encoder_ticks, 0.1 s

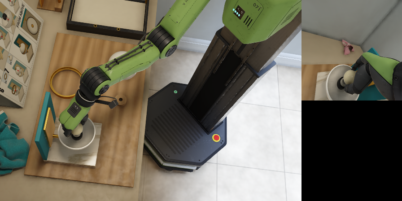R joints 33 -4 71 -68 -6, 665 -111 186, 0 0 -100, 99 12 0, 28, tips 15 16 124, 15 73 125, 7 45 69, -10 42 62. Torso joints 883. Base. Camera 864 253 1357, -37 -23 -90, -76 63 15
2426,2003,2859,1280,1985,28,15,16,124,15,73,125,7,45,69,-10,42,62,883,0,0,2048

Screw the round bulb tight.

2428,2004,2857,1278,1985,31,7,15,124,24,75,125,7,45,69,-10,42,61,883,0,0,2048
